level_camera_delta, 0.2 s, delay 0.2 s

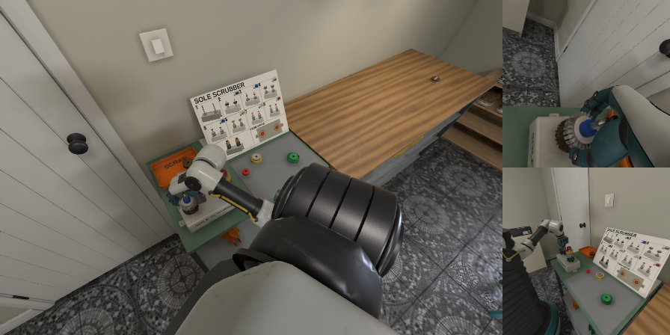R -215 630 344, 0 100 0, -100 0 -1, 50, tips 15 15 125, 24 80 126, 6 80 125, -10 40 63, -21 39 57. Base. Head -57 52. Camera 750, 0 79 61, 100 0 0

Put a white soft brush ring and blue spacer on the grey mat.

R499482500500500500485t501511499i499493499m500493499r500500495l500501496 B500500500 E501500
